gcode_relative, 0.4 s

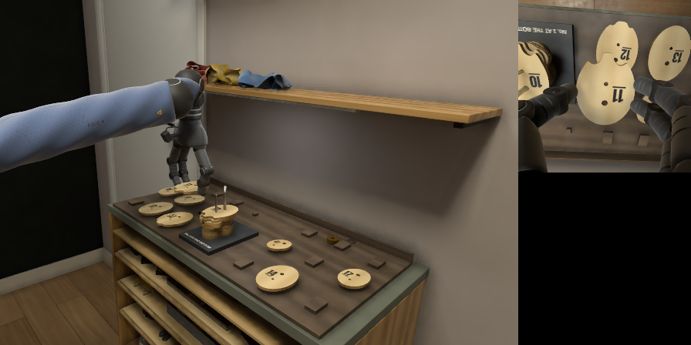R 917 -313 123, 3 0 -100, 25 97 1, 70, tips 0 -46 176, 15 46 178, -15 46 178. Base. Camera 178 -945 441, 83 48 -28, 50 -86 4

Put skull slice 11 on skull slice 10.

G91 G1 X-15.0 Y-57.6 Z44.0 A0.0 B0.0 C0.0 S54.9
